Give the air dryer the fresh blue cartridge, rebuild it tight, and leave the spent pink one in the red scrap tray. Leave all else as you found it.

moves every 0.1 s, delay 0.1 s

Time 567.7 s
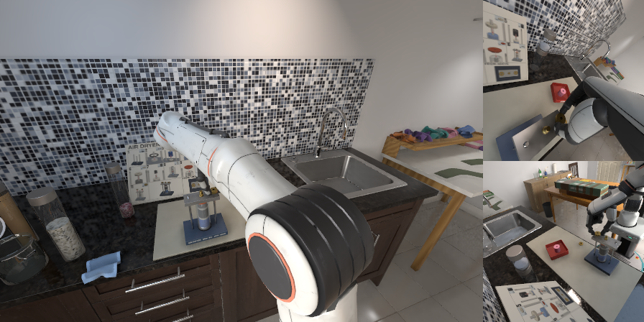C528 R474606402500600498562501579011t522543676i522588677m509564589r486560580l469559572e516543287

Rt500499500i500501500
Rt500499500i500501500
Rt500498500i500502500
Rt500498500i500502500
Rt500496500i500504500
Rt500497500i500503500
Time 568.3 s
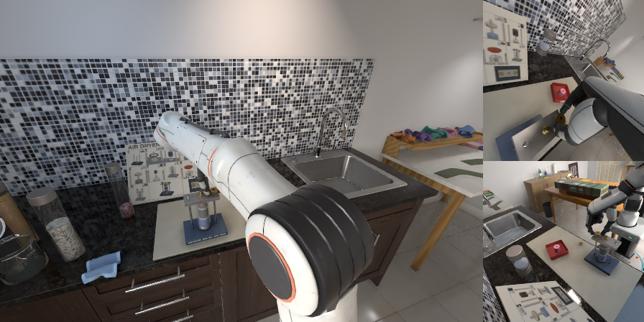C528 R474606402500600498562501579016t522540676i522591678m509564589r486560580l469559572e516543287

Ri500503500m500499507r500497504l500499502
Rm500497510r500497509l501497508
R501499499500499500500i499502500m500497511r500497509l501498505
R501499499500495500500m500497506r500499504l501498508
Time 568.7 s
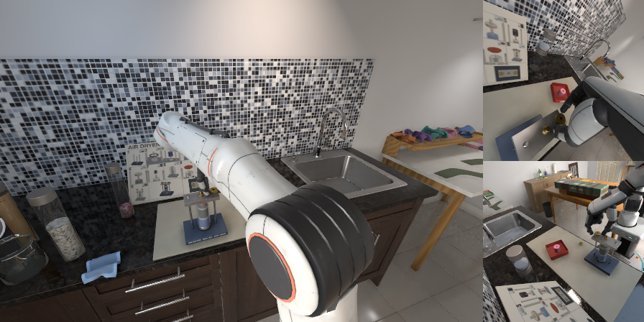C528 R474606402500600498562501579019t521537676i522594678m510561596r486557586l469557577e516543287

R501499499500489500500m499500503r500500503l501499506
R502499499500480500500m499500503r500500503
R502499499500471501500
R502499498500466501500m500501503r500500503l500500501
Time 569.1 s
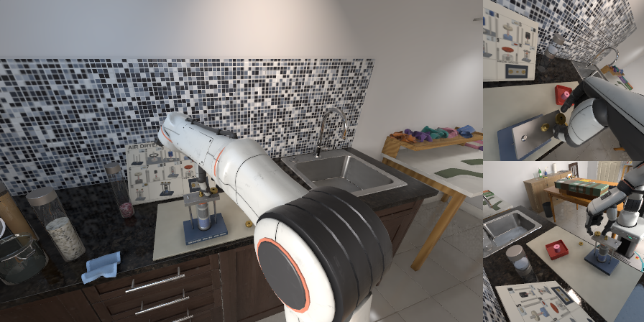C528 R474606402501600498542502591019t521537676i521596678m509560602r486557591l470556584e521541281

R501498499501463501500
R501498499501465502500m500501502r500500502
R502499499501469502500m500501502
R502499499501472502500m500501502
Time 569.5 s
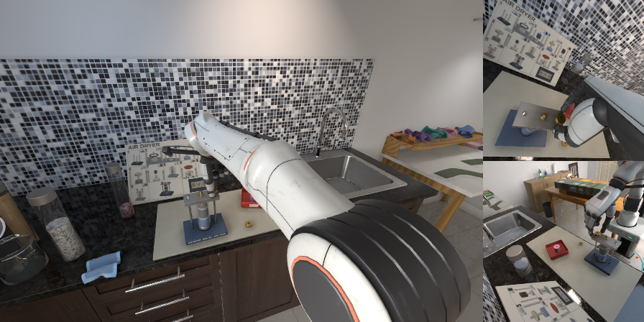C528 R473607401502600498489503599020t521537676i521596678m509560604r486557593l470556584e526540276

R502499499500472501500
R502498500500473501500m500501501
R501498500500473502500
R501499500500473502500
